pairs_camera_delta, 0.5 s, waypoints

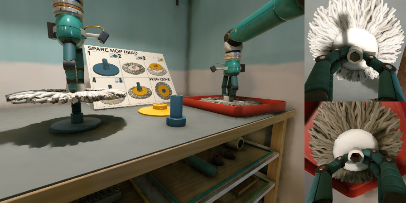R 322 -18 611, 0 99 14, 19 -14 97, 28, tips 0 -23 145, 12 24 147, -12 21 146. L -183 -37 345, 0 99 14, 37 13 -92, 29, tips 0 24 145, 12 -23 147, -12 -20 146. Base. Camera 112, 0 -99 -14

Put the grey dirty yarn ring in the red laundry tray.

R: position x=+0 y=+6 z=+1 grip=-15 thumb thumb_x=+0 thumb_y=+22 thumb_z=-9 index index_x=+0 index_y=-19 index_z=-6 middle middle_x=+0 middle_y=-17 middle_z=-6 | L: position x=+0 y=+0 z=+0 grip=-15 thumb thumb_x=+0 thumb_y=-24 thumb_z=-9 index index_x=+0 index_y=+19 index_z=-6 middle middle_x=+0 middle_y=+17 middle_z=-6 | base forward=+0 left=+0 turn_left=+0.0
